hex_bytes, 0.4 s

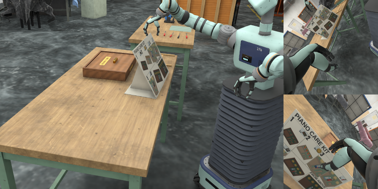R 80 414 1621, 8 100 -1, -99 9 14, 50, tips 13 8 104, 18 71 106, 3 70 106. L 463 525 1072, 0 100 1, 70 1 -71, 19, tips 13 -24 105, 18 -55 106, 4 -55 106. Base. Camera 725, 2 45 89, 100 -4 0

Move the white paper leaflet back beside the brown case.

7FF56D84077F7DD75C61C800800800800800800800800800800800800800800800C57800800800800800800800800800800800800
